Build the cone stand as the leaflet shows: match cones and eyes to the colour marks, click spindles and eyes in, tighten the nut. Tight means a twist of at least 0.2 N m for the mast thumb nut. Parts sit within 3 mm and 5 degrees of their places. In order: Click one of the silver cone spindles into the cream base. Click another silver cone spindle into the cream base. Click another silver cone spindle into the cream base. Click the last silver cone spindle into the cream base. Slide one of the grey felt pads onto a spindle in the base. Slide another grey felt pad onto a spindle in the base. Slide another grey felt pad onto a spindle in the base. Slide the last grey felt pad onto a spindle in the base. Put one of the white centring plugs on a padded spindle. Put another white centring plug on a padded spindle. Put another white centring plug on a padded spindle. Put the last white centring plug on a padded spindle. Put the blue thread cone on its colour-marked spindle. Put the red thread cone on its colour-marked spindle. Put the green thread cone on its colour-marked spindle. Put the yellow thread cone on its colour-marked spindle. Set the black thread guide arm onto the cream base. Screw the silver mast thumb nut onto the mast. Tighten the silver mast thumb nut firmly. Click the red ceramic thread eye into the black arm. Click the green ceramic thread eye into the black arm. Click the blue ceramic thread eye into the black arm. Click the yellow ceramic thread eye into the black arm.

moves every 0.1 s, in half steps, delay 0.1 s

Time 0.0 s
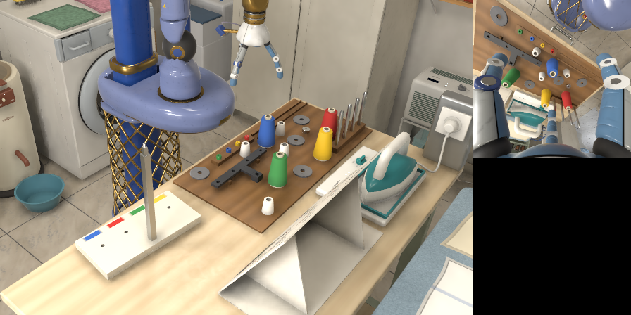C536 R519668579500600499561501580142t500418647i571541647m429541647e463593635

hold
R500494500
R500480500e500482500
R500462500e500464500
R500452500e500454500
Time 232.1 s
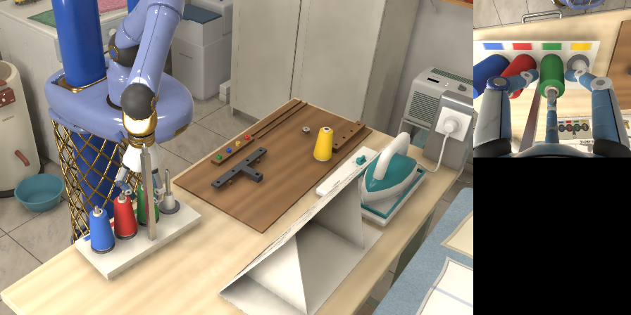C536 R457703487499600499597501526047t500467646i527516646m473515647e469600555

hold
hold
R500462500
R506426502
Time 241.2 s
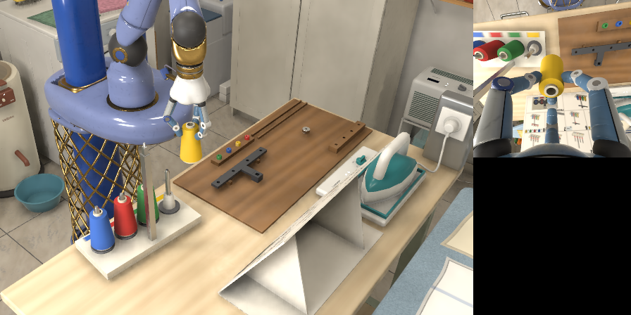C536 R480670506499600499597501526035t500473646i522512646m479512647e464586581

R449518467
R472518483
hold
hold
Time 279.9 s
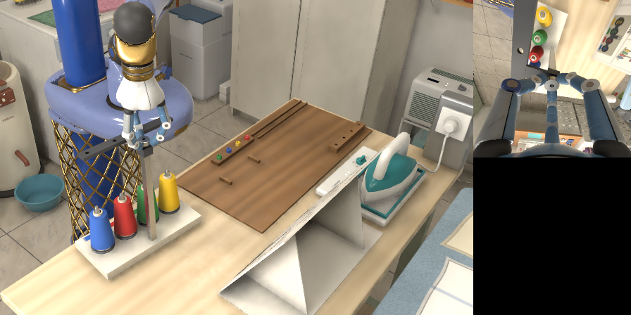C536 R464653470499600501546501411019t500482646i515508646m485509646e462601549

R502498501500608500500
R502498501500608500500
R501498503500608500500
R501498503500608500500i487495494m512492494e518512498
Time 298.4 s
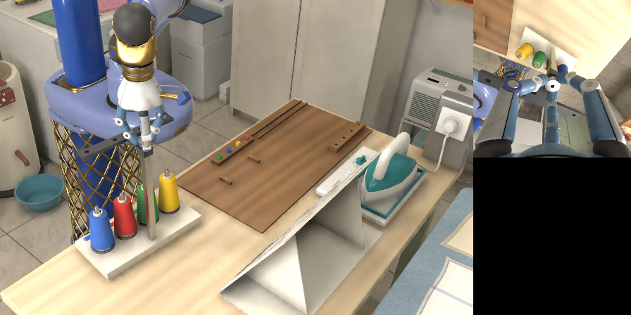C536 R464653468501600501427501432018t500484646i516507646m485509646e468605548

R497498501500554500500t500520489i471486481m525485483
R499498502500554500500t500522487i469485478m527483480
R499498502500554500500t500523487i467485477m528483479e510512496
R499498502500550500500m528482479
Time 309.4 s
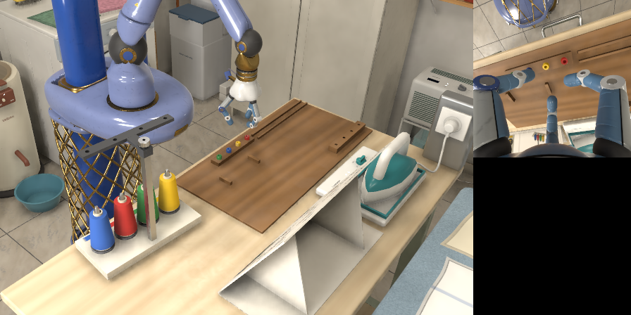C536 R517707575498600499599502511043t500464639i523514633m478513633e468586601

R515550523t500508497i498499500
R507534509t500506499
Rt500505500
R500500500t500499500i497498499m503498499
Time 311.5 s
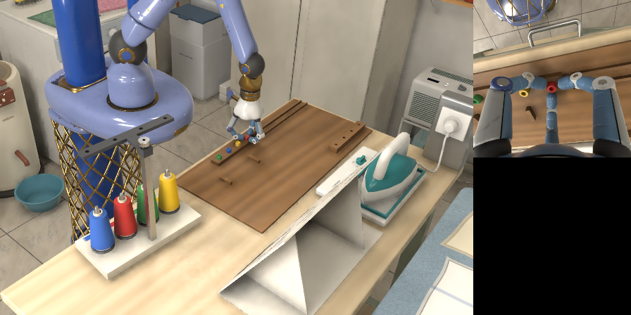C536 R520726581499600499599501517020t500482633i516509633m484509633e482594601

Rt500504500i496498500m505498500
Rt500504500i496497500m505498500
Rt500499500i496497500m501500500
Rt500502498i497498497m504498497
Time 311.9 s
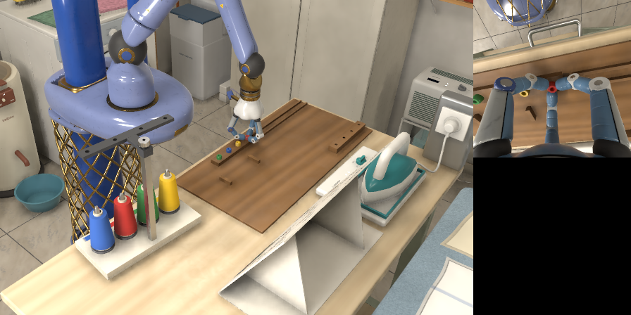C536 R520726581499600499599501517012t500486633i513507633m488507634e482594601

Rt500505496i493496494m507496494
hold
Ri494497496
hold
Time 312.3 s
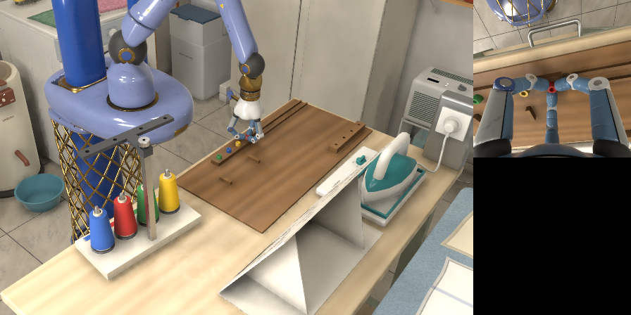C536 R520726581499600499599501517011t500486632i512506632m489506632e482594601

R500496500
R499492497
R499488497
R500484500e490494509
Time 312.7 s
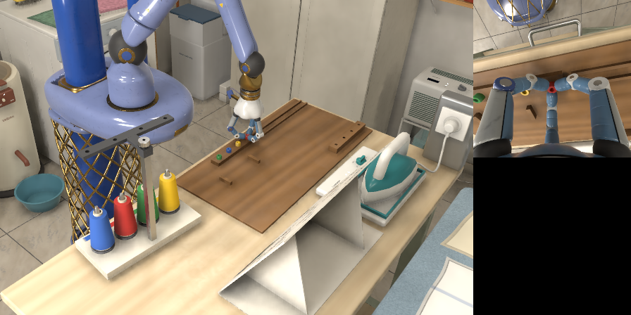C536 R520725580499600499599501517011t500486632i512506632m489506632e481594601

R500478500e487490510
R500476500e484488507
R498484499e490492503
Re497498503
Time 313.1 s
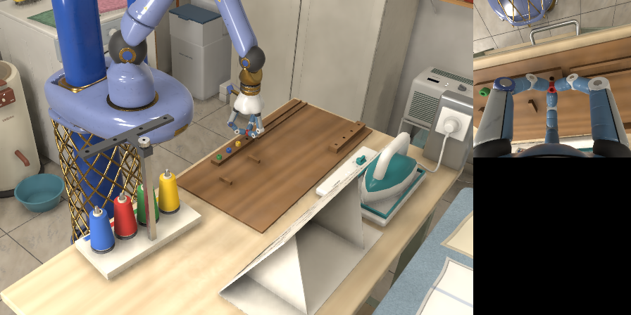C536 R520720580499600499599501517011t500486632i512506632m489506632e479592602

hold
hold
R493468491
R484436476500498500500
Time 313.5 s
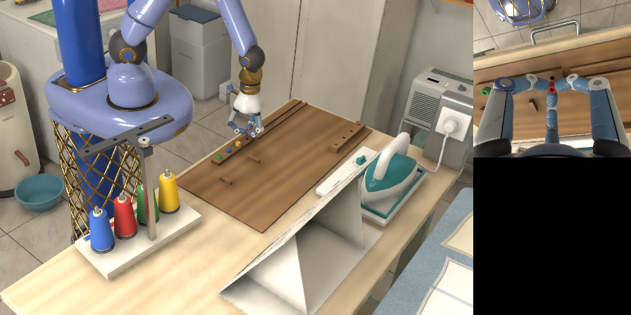C536 R520720580499600499599501517011t500486632i512506632m489506632e478592603

R466424456i494497496m506496496
R453428440500498500500t500505497i493496495m507495495
R444432435t500506496i492496494m508495494
R442432434499498502500i491495494m509495494
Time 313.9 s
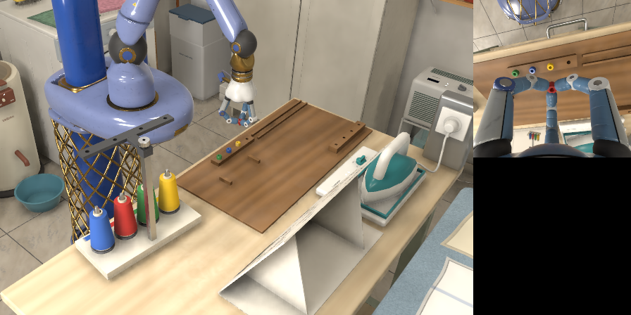C536 R512704571500600499598500519011t500486632i511506632m488506632e465584599

R442432434499496502500
R443434432
R442434430501498503500
R443430428
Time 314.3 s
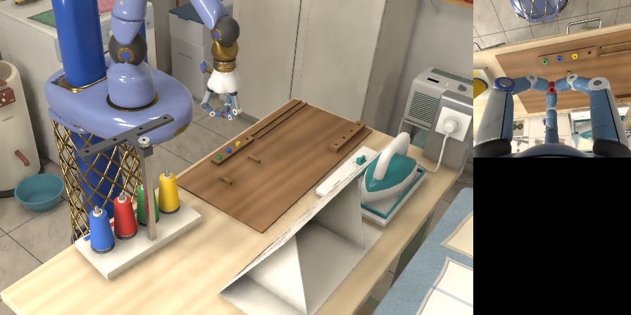C536 R500690557500600499598500521010t500486632i511507632m488505632e449579595

R444428429499498504500
R446430431
R444428429499496502500
R444428429
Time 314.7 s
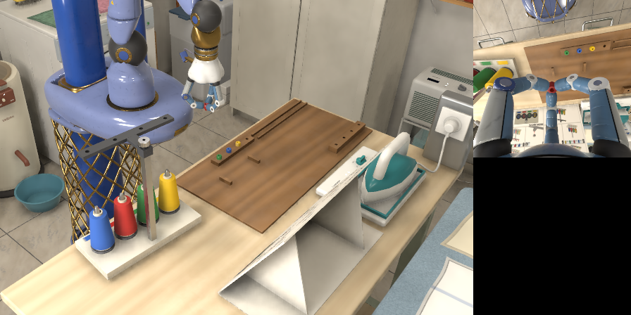C536 R490677544499600499598501522010t500486632i511507632m488505632e438578593

R444430429499498502500
R444434430499498502500
R443436428499496502500
R441436425
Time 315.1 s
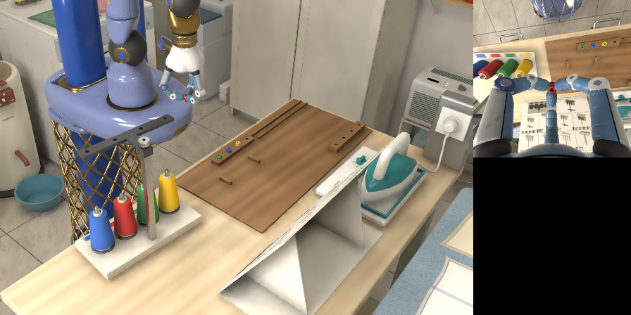C536 R477661528500600500597501524010t500486632i511507632m488505632e434578592

R442446419499498502500
R441456410
R442470406i492495494m510497494e579518454
R442478402e581528437
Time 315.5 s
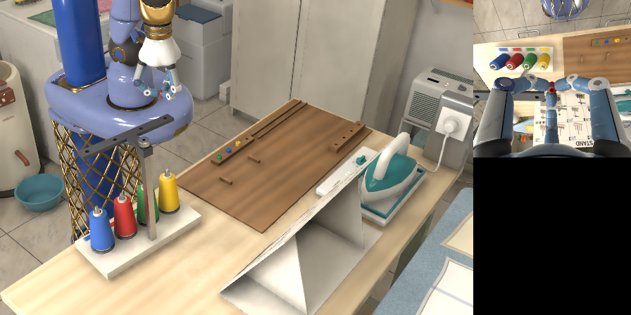C536 R464650511499600500597501526010t500486632i511507632m488505632e441579588

R447488401
R446496403
R447500400
R450504403
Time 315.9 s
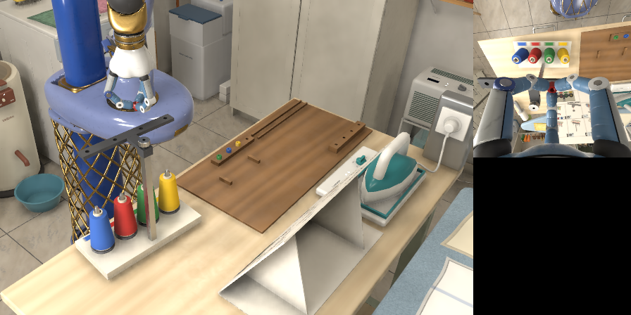C536 R454648493499600500597501526010t500487632i512506632m489506632e455585572

R461522420
R473536444
R486532471
R496520490
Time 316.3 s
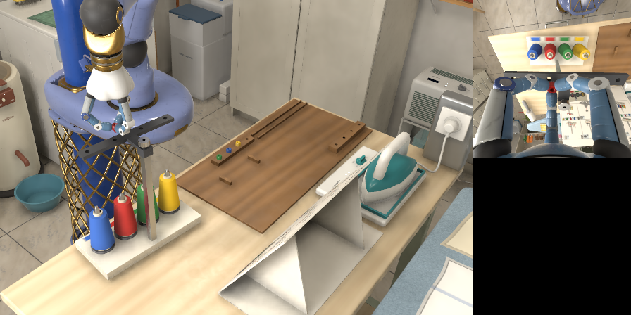C536 R445652476499600500597501526010t500487632i512506632m489506632e456594555

R501510498t500505497i493496495m508497495
Rt500504498i494497496m507498496
hold
hold
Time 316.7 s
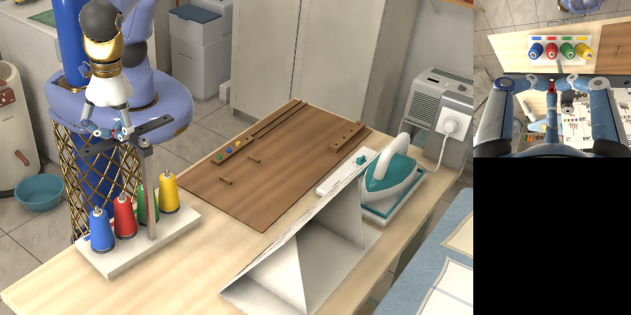C536 R445654475499600499597501526011t500487632i512506632m489506632e456595554

R499500502
R499502502
hold
R500502500
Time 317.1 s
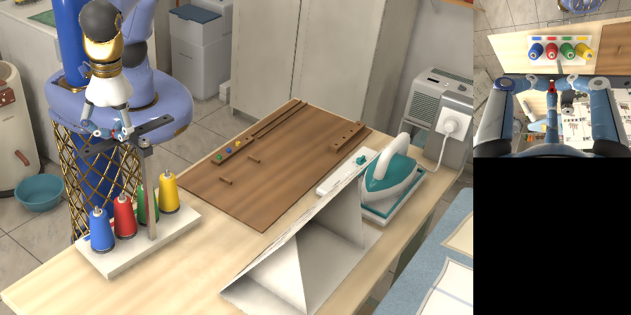C536 R445655475499600499597501526011t500487632i512507632m489506632e456595554

R500504500
R500504500
R500504500
R500504500
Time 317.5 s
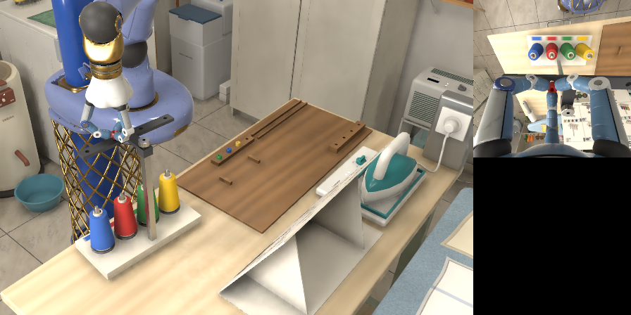C536 R445655475499600499597501526011t500487632i512507632m489506632e457595554

hold
hold
hold
R498504499
R498508499e507504498
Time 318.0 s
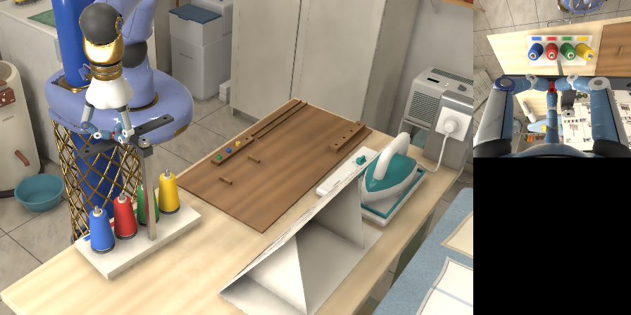C536 R445656475499600499597501526011t500487632i512507632m489506632e457595554

R500512500
R502510501
R500506500
R500504500i492496495m507497496
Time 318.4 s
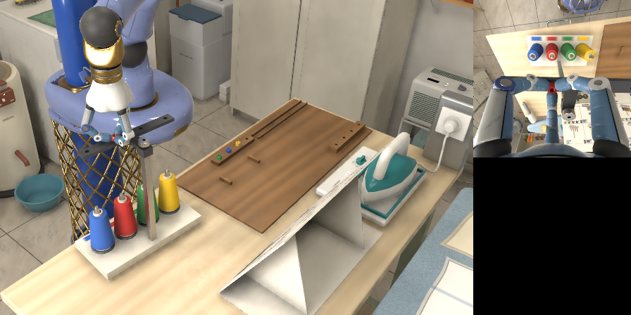C536 R445658475499600499597501526011t500487632i512506631m489506632e458595554

R500498500t500505498m508496495
R500492500t500505497i491495494m509496494
hold
R499494502t500505497i491496494m508496495
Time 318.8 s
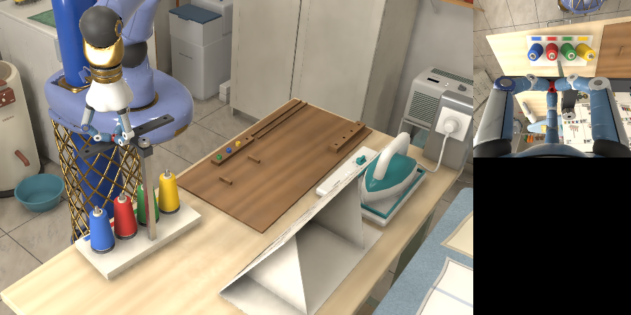C536 R445657475499600499597501526011t500487632i512506632m489506632e458595554

Rt500506496i490495493m509496494
hold
Rt500504497i493496495m507497495
Rt500501499i497499498m503499498
Rt500499500i501500500m499500500
Rt500499500i501501500m499501500
Rt500498500i502501500m498501500
Rt500498499i502501499m498501499
